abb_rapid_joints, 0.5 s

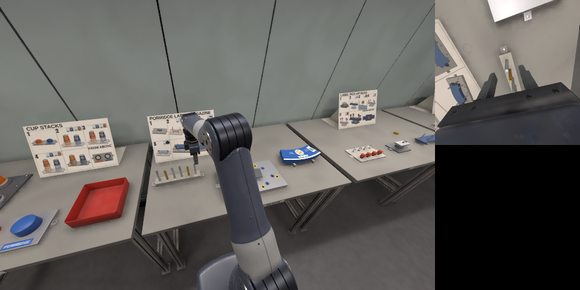R joints -12 43 63 0 74 -78, 591 109 1013, 0 0 -100, -100 1 0, 50. Torso joints 516. Base. Head -14 39. Camera 25 133 1553, 75 -19 -63, -25 -97 0
MoveAbsJ [-11.5,43.0,62.9,0.0,74.3,-78.1], vmax, fine, tool0;
g_MoveTo 50.5;
Set_torso [516.0];
Set_base [0.0,0.0,0.0];
Set_head [-14.3,39.0];

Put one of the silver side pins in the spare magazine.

MoveAbsJ [-11.8,43.4,62.3,0.2,74.3,-77.9], vmax, fine, tool0;
Set_base [0.1,-0.3,0.0];
